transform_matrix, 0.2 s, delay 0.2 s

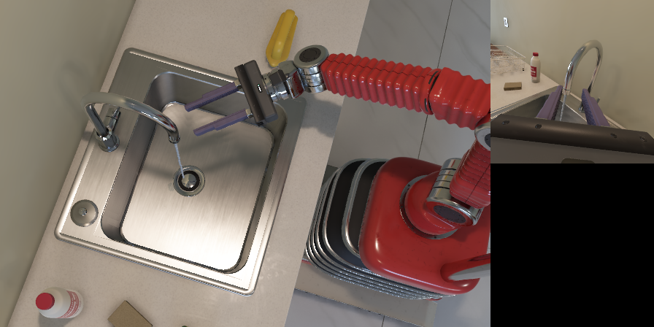R 652 57 1157, 78 58 -23, 61 -79 5, 46. Camera 488 439 2299, 3 -27 -96, -96 -28 5
matrix: 0.154 0.605 0.781 0.652 0.182 -0.794 0.580 0.057 0.971 0.053 -0.232 1.157; gripper: 0.046

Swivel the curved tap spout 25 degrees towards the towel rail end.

matrix: 0.196 0.576 0.794 0.683 0.158 -0.817 0.554 0.100 0.968 0.017 -0.251 1.153
